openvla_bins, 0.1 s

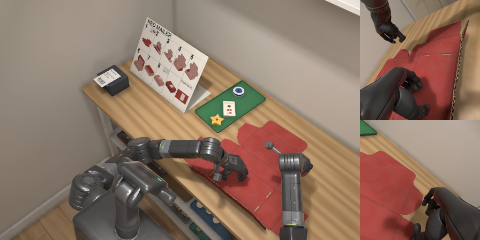R 441 201 1325, 1 62 78, 75 -52 40, 27, tips 16 17 107, 16 76 107, 6 44 74, -10 40 66, -21 39 60. L 214 237 1363, 0 62 78, -100 2 -2, 41, tips 15 -19 125, 21 -75 125, 4 -74 125, -12 -75 122, -28 -76 110. Base. Camera 2045, -1 -63 -78

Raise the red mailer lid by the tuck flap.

130 135 122 127 130 131 73 128 128 128 128 128 128 128 128 128 128 128 128 128 128 128 130 132 124 128 130 131 108 128 128 128 128 128 128 128 128 128 128 128 128 128 128 128 131 125 132
